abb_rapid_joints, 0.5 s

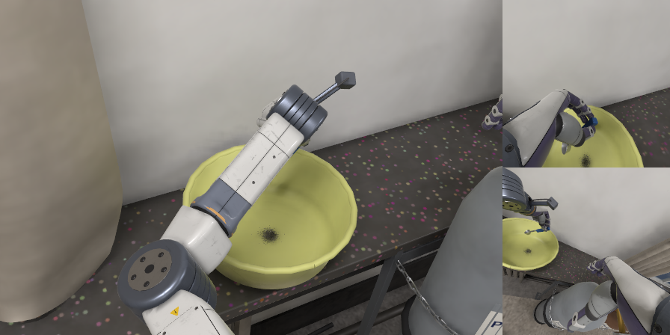R joints 110 43 -76 115 -101 97 -110, 503 -136 433, 0 0 -100, 100 0 0, 96, tips 15 -12 123, 21 106 124, 4 106 125, -13 107 122, -28 104 102. L joints 72 24 -62 74 41 -67 76, 756 96 254, 20 -41 -89, -92 -38 -4, 10, tips 16 -32 124, 24 -57 125, 7 -57 125, -10 -43 56, -21 -40 53. Torso joints 850. Base. Camera -10 330 919, 71 -14 -69, -13 -99 6
T_ROB_R: MoveAbsJ [109.6,42.9,-76.2,114.7,-100.9,96.8,-110.4], vmax, fine, tool0;
T_ROB_R: g_MoveTo 96.0;
T_ROB_R: Set_thumb [14.9,-12.0,123.1];
T_ROB_R: Set_index [21.1,105.6,124.2];
T_ROB_R: Set_middle [4.0,106.3,125.3];
T_ROB_R: Set_ring [-12.5,106.7,121.6];
T_ROB_R: Set_little [-28.1,104.4,102.2];
T_ROB_L: MoveAbsJ [72.2,24.0,-61.5,74.2,40.6,-66.8,76.4], vmax, fine, tool0;
T_ROB_L: g_MoveTo 9.5;
T_ROB_L: Set_thumb [15.8,-32.5,124.2];
T_ROB_L: Set_index [23.9,-56.7,125.4];
T_ROB_L: Set_middle [6.6,-57.3,125.1];
T_ROB_L: Set_ring [-10.4,-43.2,56.3];
T_ROB_L: Set_little [-21.3,-39.9,52.7];
Set_torso [850.2];
Set_base [0.0,0.0,0.0];

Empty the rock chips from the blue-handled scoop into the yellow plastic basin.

T_ROB_L: MoveAbsJ [83.1,9.9,-72.0,48.6,39.2,-81.5,55.6], vmax, fine, tool0;
T_ROB_L: g_MoveTo 0.0;
T_ROB_L: Set_thumb [17.4,-43.7,121.1];
T_ROB_L: Set_index [22.5,-50.4,123.2];
T_ROB_L: Set_middle [5.9,-52.0,123.0];
T_ROB_L: Set_ring [-10.8,-42.6,55.6];
T_ROB_L: Set_little [-20.6,-39.8,53.1];
Set_base [-0.2,-0.1,0.0];
